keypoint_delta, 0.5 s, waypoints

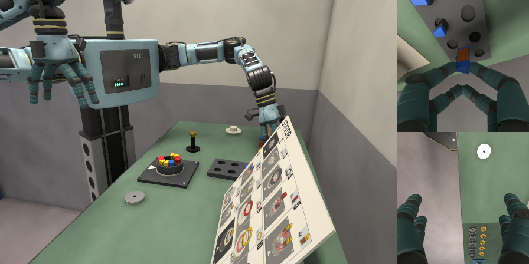R -301 131 563, 0 100 0, 96 0 -27, 112, tips 19 -66 131, 19 66 131, -19 66 131, -19 -66 131. L 262 324 754, 32 91 -26, 64 0 77, 13, tips 19 14 130, 19 -15 131, -19 -6 127, -19 5 127. Base. Camera 451, 0 35 94, 100 0 0

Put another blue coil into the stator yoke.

R500500500500500500500500500t500500500i500500500m500500500r500500500 L354497517424501440426501490t500486494i500523489m500513493r500487492 B500500500
